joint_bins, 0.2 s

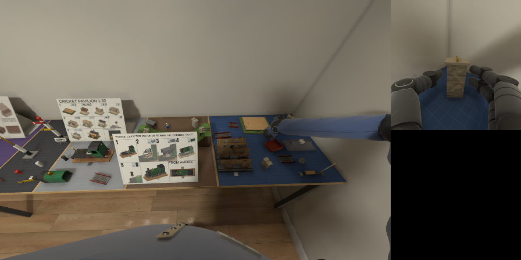R joints 84 39 -129 82 -28 -83 -110, 992 -536 62, 73 -68 -11, -68 -73 0, 58, tips 0 -41 176, 15 40 178, -15 40 178. Torso joints 735. Base. Camera 136 9 750, 66 14 -74, 20 -98 -1

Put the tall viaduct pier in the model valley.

128 128 128 128 128 128 128 110 128 128 128 128 128 128 128 128 128 128 128 128 128
